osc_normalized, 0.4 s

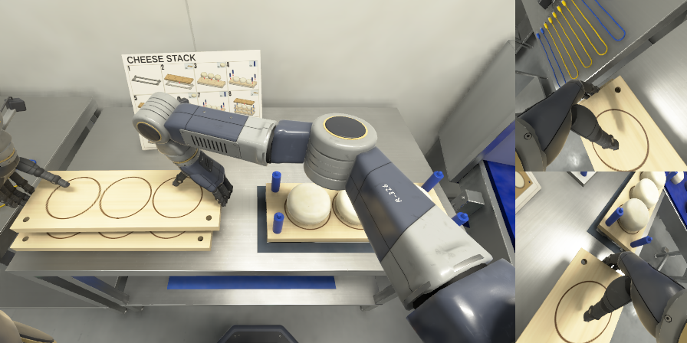R 464 144 122, 0 38 -93, -1 -93 -38, 96, tips 15 -12 123, 21 108 123, 4 109 125, -12 108 121, -28 105 102. L 458 524 124, 0 -38 -92, 1 -92 38, 96, tips 15 12 123, 21 -108 123, 4 -109 125, -13 -108 121, -28 -105 102. Base. Head 0 52. Camera 111 4 636, 62 0 -79, 0 -100 0

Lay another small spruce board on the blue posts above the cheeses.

[-0.002, -0.067, 0.285, 0.000, 0.000, 0.000, -0.88, 0.000, 0.000, 0.000, 0.000, -0.008, 0.000, 0.000, -0.015, 0.001, -0.006, -0.005, -0.004, 0.000, 0.000, 0.000, 0.000, -0.069, 0.285, 0.000, 0.000, 0.000, -0.87, 0.000, 0.000, 0.000, -0.003, 0.020, 0.004, 0.000, 0.017, 0.003, 0.004, 0.008, 0.000, 0.000, 0.000, 0.000, 0.000, 0.000, 0.000, 0.000, 0.000]
